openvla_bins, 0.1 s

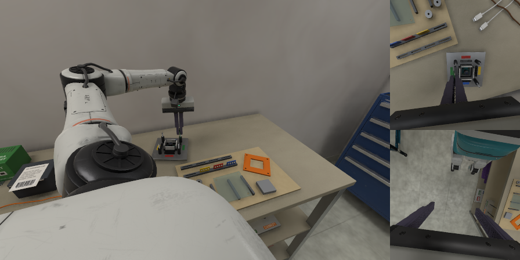R 319 203 32, 0 84 55, -34 -51 79, 128. L -72 6 766, -1 78 62, -99 7 -11, 4. Base. Head 70 33. Camera 1393, 0 -84 -54

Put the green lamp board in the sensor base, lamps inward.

128 128 128 128 128 128 255 127 136 135 129 135 133 0 128 128 128 128 128
